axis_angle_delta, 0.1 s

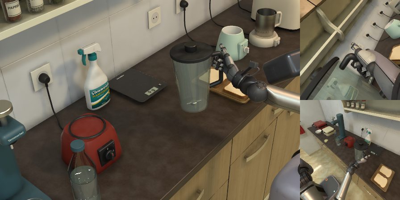R 556 -343 1150, 79 52 33, 57 -82 -5, 0, tips 48 83 66, 18 34 56, 4 35 45, -10 34 44. Camera -118 689 1853, 55 -60 -58, -76 -65 -4

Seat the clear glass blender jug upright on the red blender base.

position: 1.2 2.5 3.4; rotation: 0.28 -0.28 0.92 1.1; thumb: -0.2 0.0 0.0; index: 0.0 0.0 -0.4; middle: 0.0 0.2 -0.1; ring: 0.0 0.1 -0.1
